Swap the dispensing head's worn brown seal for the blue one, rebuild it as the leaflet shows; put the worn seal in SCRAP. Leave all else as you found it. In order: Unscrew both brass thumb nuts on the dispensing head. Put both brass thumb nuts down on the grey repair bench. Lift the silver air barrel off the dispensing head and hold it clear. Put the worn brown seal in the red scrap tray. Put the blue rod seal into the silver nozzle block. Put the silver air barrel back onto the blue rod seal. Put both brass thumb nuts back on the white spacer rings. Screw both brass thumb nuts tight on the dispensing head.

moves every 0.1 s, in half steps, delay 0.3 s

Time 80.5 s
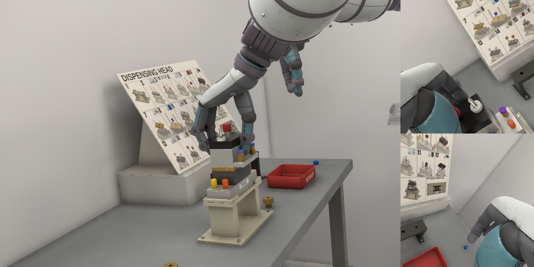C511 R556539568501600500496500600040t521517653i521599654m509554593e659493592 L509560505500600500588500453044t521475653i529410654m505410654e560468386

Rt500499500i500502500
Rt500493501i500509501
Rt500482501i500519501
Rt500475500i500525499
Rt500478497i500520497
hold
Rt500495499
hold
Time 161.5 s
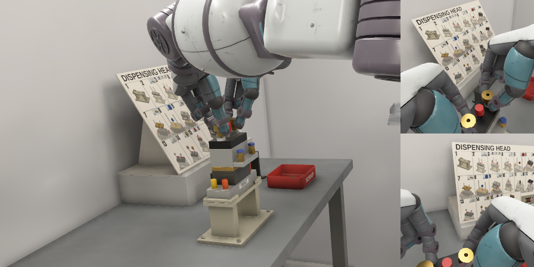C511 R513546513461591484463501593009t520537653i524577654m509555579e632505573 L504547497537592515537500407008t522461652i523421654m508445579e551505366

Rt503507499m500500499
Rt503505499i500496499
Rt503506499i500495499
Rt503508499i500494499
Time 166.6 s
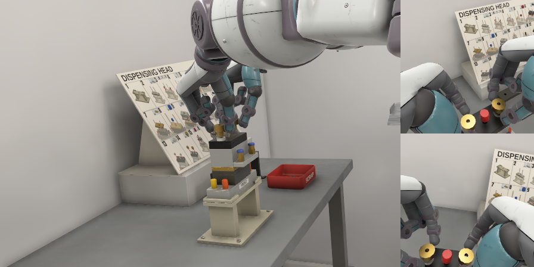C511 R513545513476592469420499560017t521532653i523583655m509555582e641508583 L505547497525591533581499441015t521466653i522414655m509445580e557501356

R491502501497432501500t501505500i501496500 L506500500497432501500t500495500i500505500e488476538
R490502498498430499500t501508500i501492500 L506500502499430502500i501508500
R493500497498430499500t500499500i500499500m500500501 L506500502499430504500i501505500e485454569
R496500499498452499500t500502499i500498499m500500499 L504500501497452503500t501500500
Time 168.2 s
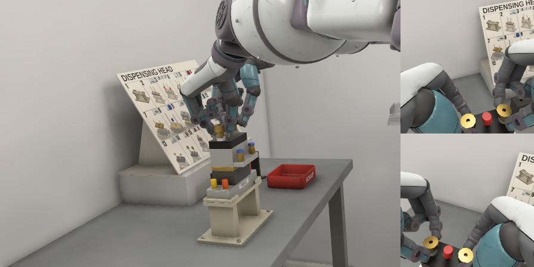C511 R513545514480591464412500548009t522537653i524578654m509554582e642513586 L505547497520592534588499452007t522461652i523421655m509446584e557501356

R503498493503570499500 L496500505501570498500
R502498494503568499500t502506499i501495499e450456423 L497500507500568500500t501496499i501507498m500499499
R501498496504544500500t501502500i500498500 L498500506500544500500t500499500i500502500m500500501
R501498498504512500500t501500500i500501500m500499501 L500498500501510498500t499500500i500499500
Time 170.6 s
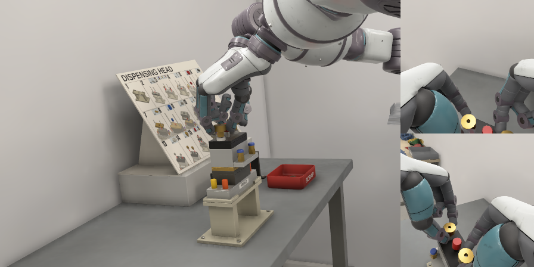C511 R512546514509592461403500477010t521535653i524578654m509554592e635526581 L505547497491592539597500523009t521463653i523421655m509446592e555491367

R507500498501568503500m500500496 L494500500503570499500m500500496
R505500498502566501500m500500496 L493498502503568499500m500500496
R506498496502564501500e480450473 L494498504503564499500m500500496
R506500496503566499500t502509498i501492498m500500496 L494498504503564499500
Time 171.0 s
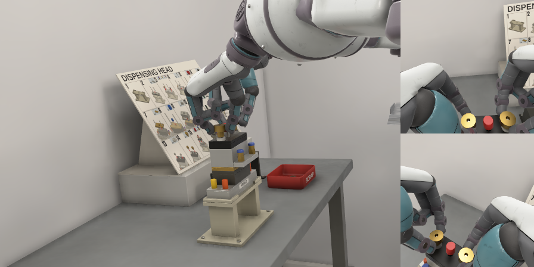C511 R512546514489591461404500527009t521537653i524578654m509554586e642517587 L505547496511592538597499474007t522461652i523421654m509446586e557500357

R504500495503566499500e465458452 L496500505503566499500m500499497
R502500494503568499500 L496500505503566499500e472528541
R503498493503570499500m500502498 L498500506503570499500
R503498493503566499500e447474426 L498500506503566499500m500499498
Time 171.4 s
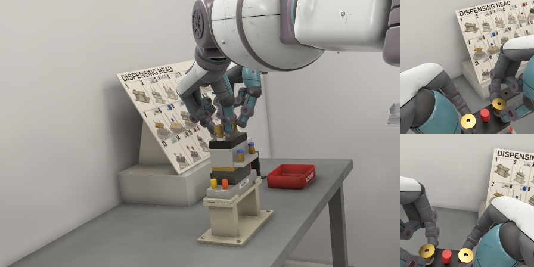C511 R513545514472591470427500568009t521537653i524577655m509554582e640508582 L505547497528592528573499432007t521462653i523421655m509446582e555504358

R501498496503542499500e466478449 L500500504500542500500t500496499i501507498
R501498498 Lt501495499i501508498m500499499
L502498501500502500500t500493499i501509498
hold
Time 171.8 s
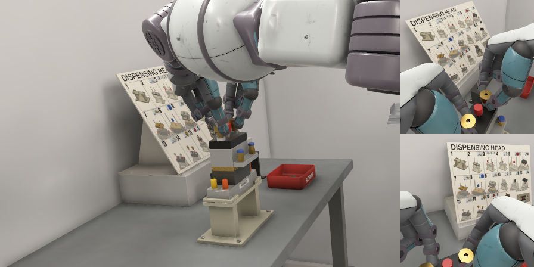C511 R513546513461591486467500594010t521537653i524577655m509556579e630503570 L504547497538591513533500406008t521461653i523421655m509445579e549508369

hold
Rt502507499i501495499 L501500498500498500500t501495499i501506499
R500498500500494500500t500502500i500498500 L501502498500492500500t500499500i500502500
R499500502501470498500t500499500i500501500 L501502496500470500500t500501500i500500499
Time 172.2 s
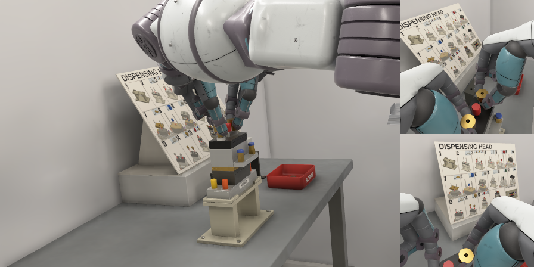C511 R513546513460591490473500596010t521537653i524577655m509556578e629501567 L504547497539591511526500404008t521461653i523421655m509444578e548509371

R498500506501444498500 L504500495500444500500i500500499
R497500507498430499500t500499500i500501500e551526569 L505500493500432500500t500501500i500499500
R497500507498430499500t500499500i500501500e549528563 L507498494500432500500t500502500i500499500e522484464
R498500506497434501500t500497500i499503500e543524550 L506498496499434502500t500504500i499497500e525482462
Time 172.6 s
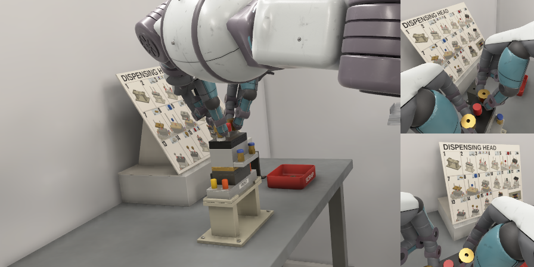C511 R513546513462591487465499594011t520536653i524578655m509556578e630502570 L504547497538591514535500406009t520462653i523420655m509444578e549508368

R496504505497436501500t500494500i499506500m500499505e536522541 L504502495501436503500t500505500i499496500m500501505
R494500504497434501500t501496500i499506500m500498509 L504498495501436503500t501505500i500496500m500501507
R494500504498434499500t501499500i500504500m500498509 L508500497500434500500i500498500m500500507
R494500504496432499500i500501500m500498505 L508500501499432502500m500500508e501470513
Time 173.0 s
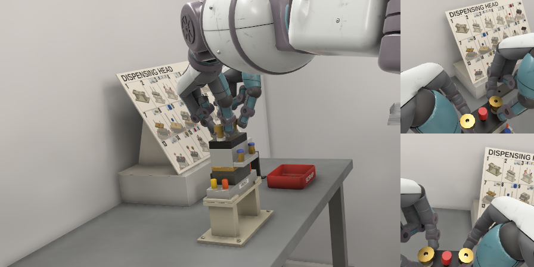C511 R513546513473592471426499567014t521534653i523580655m509556578e639507582 L505547497528591529575498434013t520464653i523417655m509444578e555505358

R492502503496432499500t500504500i500496500m500500506 L506502500497432501500t500496500i500503500m499501508e493472529
R491502501497432501500t500507500i500492500 L504500500497432501500t500495500i500506500e486474542
R493502497497432501500t500509500i500494500 L506500502499432502500t500495500i501509500
R493498497498436499500t500504500i501495500 L506500502499436502500t500496500i500505500
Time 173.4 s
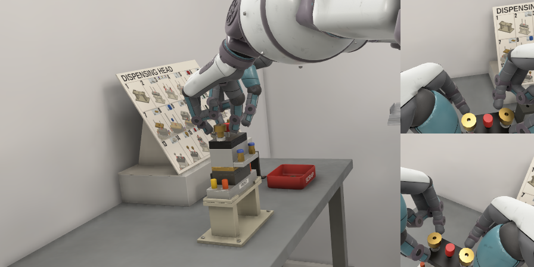C511 R513545514490592462403500525019t521531653i523586655m509554588e642514586 L505547496511591540597499475019t521469653i523414655m509445587e557499356

R496500499498458499500t500500499i500497499e463540467 L506498502497458501500t500499500i500501500
R498500499498490499500t500504498i501494498m500500498 L502498501497488501500t501498500i501504499m500500499
R502500501498528499500t500508498i501492498m500499496 L496500499497526501500t501495499i501507498m500500497e503522475
R506500500500556500500 L494498498498556499500t501493498i501509497m501501496
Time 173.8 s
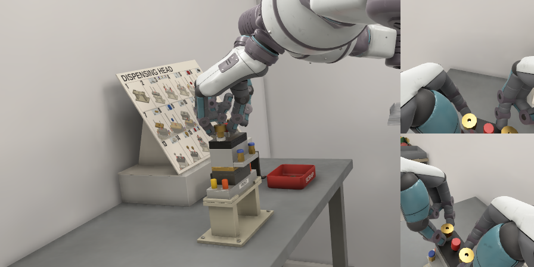C511 R512545514509592462403500477011t522536654i523579655m509554592e635525581 L506547496491591541597499523010t521464653i523420655m508446593e555493366

R508500501502568501500t501509498i501493498m500500496 L494498498500568500500m501500496
R509500499501570503500t501509498i501492498m500500496 L494498500502572501500t500492498i502510498m500500496
R509500499499568502500m500500496 L494498500502570501500m500500496
R507500498499566502500m500500496 L493498502503568499500m500500496e500538477
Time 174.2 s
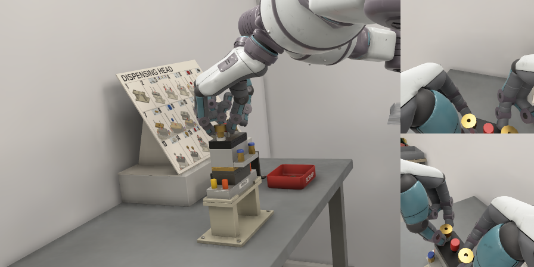C511 R512546514504592460400500491009t521536653i524577655m509553589e637525583 L505547496496592540599500510008t522462653i523422655m508446590e555495363

R505500498502566501500 L495498502503566499500t500493498m500500496
R506500496503566499500m500500496 L493498502503566499500
R506500496503566499500 L494498504503566499500i501510497m500500496
R504500495503566499500 L496498505503566499500
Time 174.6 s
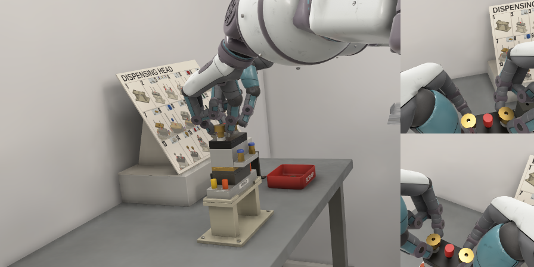C511 R513546514483591462408500539008t521537653i523577655m509554584e642515586 L505547496516592536592499461007t521461653i524421655m509446585e556502356

R505500493503566499500m500501498e455466443 L498498506503566499500
R505498493503570499500e449468431 L498500506501570498500m500498498
R503498493503564499500t501506499i501495499e448476429 L500498506501564498500t501496499i501507498m500499499
R501498496503538499500t500501500i500499500m500499501e466486453 L500500504501538498500t500499500i500502500m500500501
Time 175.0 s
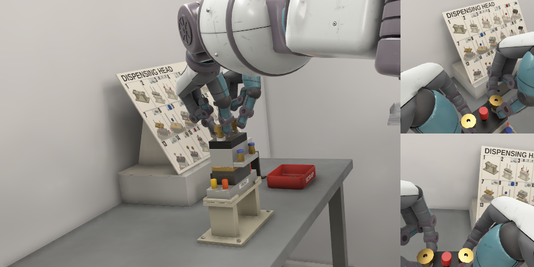C511 R513546513468591474436500577008t521537653i524577655m509554580e637508580 L504547497531592525564499423007t521461653i524421655m509446580e553506360

R501498498503504499500t501500500i500501500 L502500501500504500500t500501500i500499500m500501501
R500500504501468496500t501499500 L503498497500466500500m500501501
R498500506501440498500t501499500i500501500e541518556 L505498493500440500500t500501500i500499500
R497500507500430500500t500498500 L505498493500430500500t500501500i500499500
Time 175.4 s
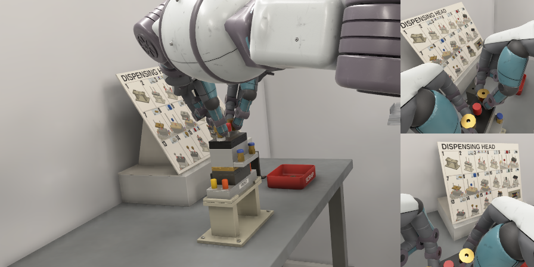C511 R513546513460591489472500596009t520536653i523577655m509554579e629503569 L504547497539591511528500404008t521462653i523421655m509445579e548508371

R498500506498430499500t500496500i499503500e546530558 L506498496502430501500t500504500i499497500e531484447
R496502505498432499500t500495500i499506500m500501504e542520548 L504500495502432501500t500505500i499495499m500500505e518494470
R494502504498434499500m500500505 L506502496500434500500t500505500m500500508e517484477
R494500504498434499500t500499500m500500508 L506502496499434502500i500498500m500500508
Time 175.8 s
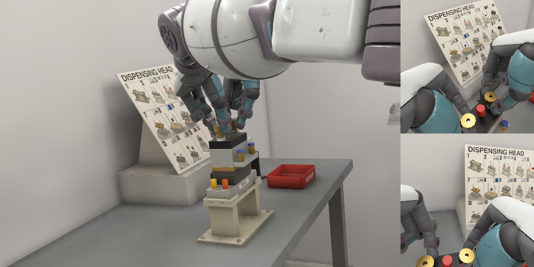C511 R513545513467592477441499581011t521534653i523579655m509554580e636506577 L505547497534591523559499419010t521463653i523418655m509446580e553506361

R494498504497432501500m500500504e513542522 L507498498499434502500m500499507
R494500504496432500500m500500503 L508498501499434502500m500500503e499476515
R493500502496432499500t501504500i501495500m499501505 L508500501499432502500t500497501i500502500m500499504e490476533
R492502499498430499500t501508500i501494500 L506500500499430502500t500493501i500506500e484472547
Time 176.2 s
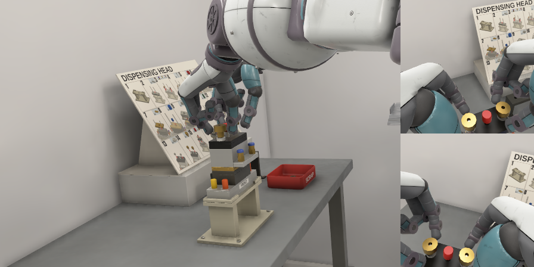C511 R513546513482592466411499545019t521530653i522585655m509554586e642512585 L505548496519591536590499456018t521468653i522414654m509446588e557503355

R491500496498428499500t500510500i501493500 L506500502497428501500t501490500i501509500
R493500497496440499500t500502500i500496499m500500501 L506500502497440501500t501497499i501504499m499500500
R496500499t500504498i501493498m500500498 Lt501495498i501506498m500500497
R500500500500506500500t500508497i501491497m500500496 L499500502499504502500t501492498i501509498m500501496
